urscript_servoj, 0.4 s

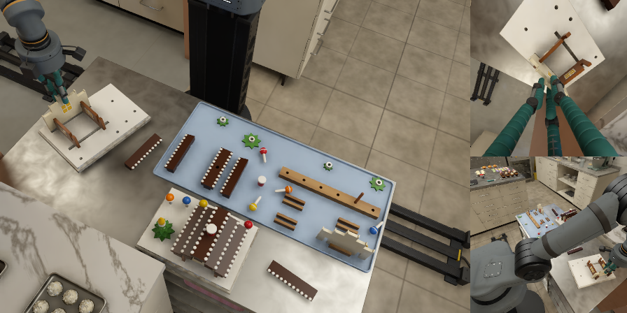R joints 21 -1 47 96 -11 43 -13, 586 -190 122, 0 0 -100, 31 95 0, 14. Torso joints 855. Base. Camera 1071 474 1008, -50 -15 -85, -40 91 8
servoj([0.3589, -0.0133, 0.8203, 1.6754, -0.1869, 0.7505, -0.2327])
rq_move(226)
set_torso([0.855])
set_base([0.000, 0.000, 0.0000])

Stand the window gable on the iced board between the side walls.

servoj([0.3579, -0.0121, 0.8329, 1.6799, -0.1800, 0.7295, -0.2271])
rq_move(236)
set_base([0.000, 0.000, -0.0001])
